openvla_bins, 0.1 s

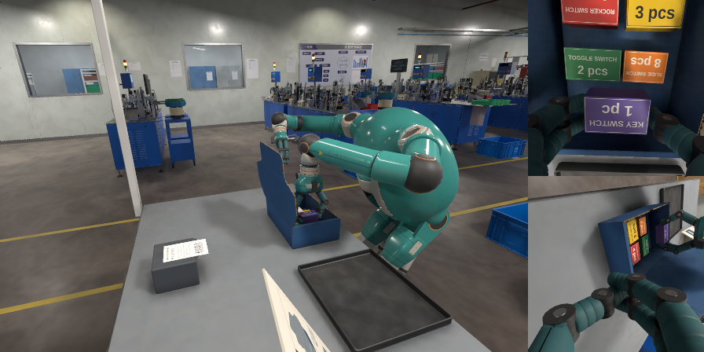R 87 -62 1192, 8 87 -48, 3 -48 -87, 0, tips 0 2 141, 12 0 144, -12 0 144. L 146 131 900, 3 95 32, 96 -12 26, 53, tips 0 36 145, 12 -34 147, -12 -34 146. Base. Camera 1304, -3 -94 -33

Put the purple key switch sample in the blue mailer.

128 128 128 128 128 128 0 128 128 128 128 128 128 128 128 128 128 139 132 128 128 128 77 128 128 128 128 128 128 128 128 128 128 128 128
